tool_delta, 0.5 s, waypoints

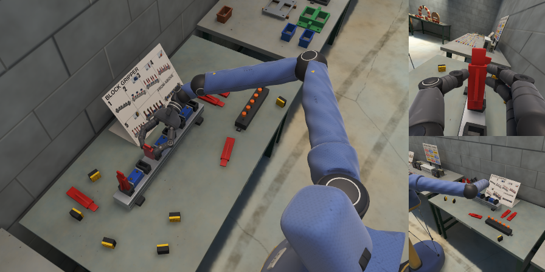R -209 1135 743, -46 22 -86, -88 -20 43, 33, tips 0 -28 176, 15 28 178, -15 28 178. Base. Camera 1379, 0 82 57, 100 0 0

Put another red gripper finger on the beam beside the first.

R486535516496525523486t500527489i500477492m500478492 B500500500
